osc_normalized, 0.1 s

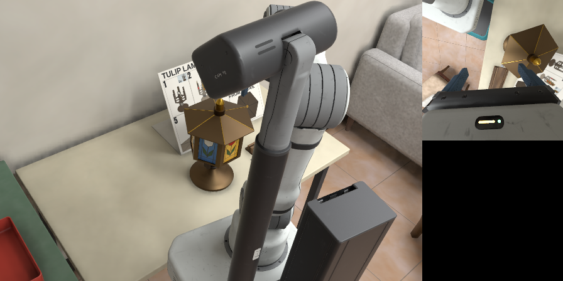R 290 -126 1152, 0 0 -100, 88 48 0, 110. Base. Camera -428 477 1826, 63 -40 -67, -47 -88 8

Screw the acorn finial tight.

done
